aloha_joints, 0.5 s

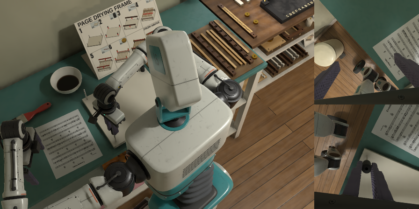R joints 102 -3 -96 97 -79 82 1, 328 90 133, 0 0 -100, 99 13 0, 21. L joints 94 83 -74 115 99 -108 84, 353 405 213, 0 0 -100, 77 -64 0, 128. Torso joints 342. Base. Camera -356 416 1438, 42 -35 -84, -66 -75 -2
[1.641, 1.452, -1.287, 2.012, 1.735, -1.884, 1.466, 1.00, 1.787, -0.046, -1.680, 1.700, -1.374, 1.429, 0.020, 0.16, 0.342, 0.000, 0.000, 0.000]

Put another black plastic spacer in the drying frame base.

[1.641, 1.453, -1.287, 2.012, 1.735, -1.884, 1.466, 1.00, 1.701, -0.061, -1.775, 1.701, -1.472, 1.346, 0.038, 0.08, 0.342, 0.000, 0.000, 0.000]
